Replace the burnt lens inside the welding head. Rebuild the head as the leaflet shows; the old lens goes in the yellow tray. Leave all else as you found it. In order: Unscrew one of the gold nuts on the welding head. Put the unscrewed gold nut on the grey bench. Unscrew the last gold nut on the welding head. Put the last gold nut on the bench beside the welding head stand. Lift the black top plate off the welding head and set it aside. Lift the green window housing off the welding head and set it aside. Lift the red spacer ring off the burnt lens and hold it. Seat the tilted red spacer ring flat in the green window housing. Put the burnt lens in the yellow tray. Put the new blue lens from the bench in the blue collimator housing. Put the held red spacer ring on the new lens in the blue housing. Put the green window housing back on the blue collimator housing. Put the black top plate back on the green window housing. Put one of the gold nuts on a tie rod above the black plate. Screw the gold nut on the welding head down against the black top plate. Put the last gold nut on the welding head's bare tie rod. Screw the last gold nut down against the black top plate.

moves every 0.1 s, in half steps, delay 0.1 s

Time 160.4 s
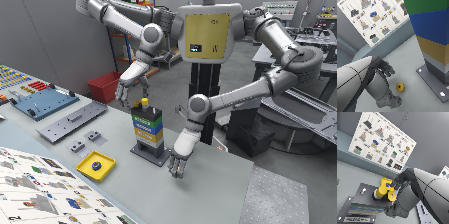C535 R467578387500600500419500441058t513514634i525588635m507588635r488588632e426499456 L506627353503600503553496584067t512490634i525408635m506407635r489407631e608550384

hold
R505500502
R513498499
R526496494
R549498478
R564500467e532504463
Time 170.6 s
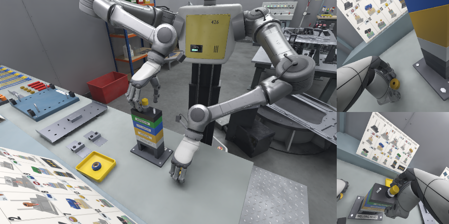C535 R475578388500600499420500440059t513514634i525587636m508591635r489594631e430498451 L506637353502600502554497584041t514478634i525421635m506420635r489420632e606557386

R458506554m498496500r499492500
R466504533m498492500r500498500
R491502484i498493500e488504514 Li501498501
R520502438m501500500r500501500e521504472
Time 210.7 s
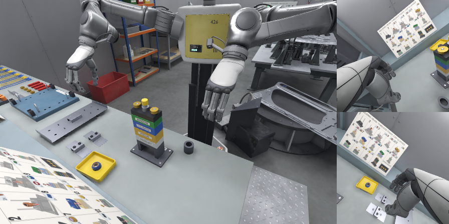C535 R418568404500600500444500417047t513519634i525582635m506582635r489582631e406498508 L530568356502600502553497585046t513481634i525418635m506418635r489418631e638512387

done
